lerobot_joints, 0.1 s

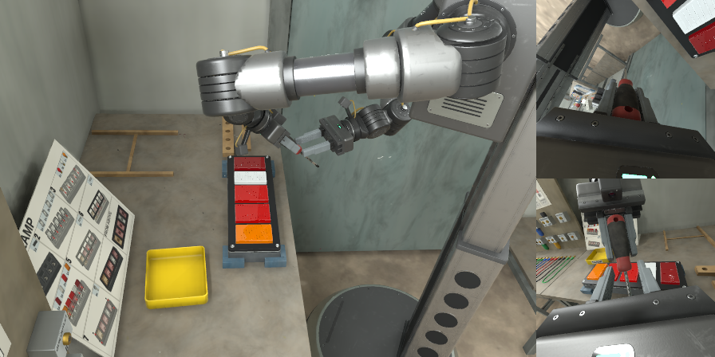R joints 31 23 -116 105 60 -20 25, 376 25 188, 70 69 -19, 71 -71 0, 41. L joints 77 21 -113 89 -45 29 -144, 403 54 204, -49 -49 -72, 79 -60 -12, 32. Torso joints 945. Base. Camera 94 1015 967, 27 -70 -66, -91 -40 6
{"right_j1.pos": 31.2, "right_j2.pos": 23.4, "right_j3.pos": -116.0, "right_j4.pos": 105.3, "right_j5.pos": 60.3, "right_j6.pos": -19.8, "right_j7.pos": 25.3, "right_grip.pos": 37, "left_j1.pos": 77.2, "left_j2.pos": 21.2, "left_j3.pos": -112.8, "left_j4.pos": 88.9, "left_j5.pos": -44.6, "left_j6.pos": 29.3, "left_j7.pos": -144.4, "left_grip.pos": 29, "t1.pos": 944.8, "forward.pos": 0.0, "left.pos": 0.0, "turn_left.pos": 0.0}

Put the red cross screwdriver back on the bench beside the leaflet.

{"right_j1.pos": 32.5, "right_j2.pos": 22.0, "right_j3.pos": -116.4, "right_j4.pos": 103.3, "right_j5.pos": 59.8, "right_j6.pos": -20.8, "right_j7.pos": 27.3, "right_grip.pos": 37, "left_j1.pos": 77.1, "left_j2.pos": 21.2, "left_j3.pos": -112.7, "left_j4.pos": 88.9, "left_j5.pos": -44.6, "left_j6.pos": 29.3, "left_j7.pos": -144.4, "left_grip.pos": 0, "t1.pos": 945.0, "forward.pos": 0.0, "left.pos": 0.0, "turn_left.pos": 0.0}
